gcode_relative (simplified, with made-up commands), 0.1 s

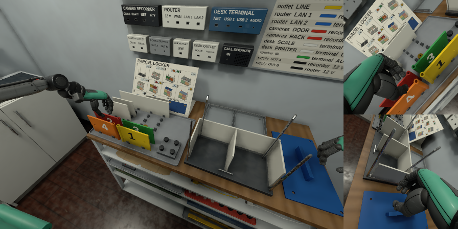R 448 -400 192, 0 0 -100, 50 87 0, 25, tips 15 27 124, 21 67 126, 4 67 125, -12 67 122, -27 70 109. L 485 443 189, 1 0 -100, -91 42 -1, 17, tips 15 -31 125, 21 -63 126, 4 -63 125, -12 -64 122, -28 -66 110. Base. Head 15 40. Camera 97 23 613, 72 20 -67, 27 -96 -1

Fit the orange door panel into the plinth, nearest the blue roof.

T1 G91 G1 X0.0 Y0.0 Z0.0 A0.0 B0.0 C0.0 S24.3
T2 G91 G1 X3.0 Y13.6 Z-7.5 A-0.1 B-0.1 C3.0 S16.9
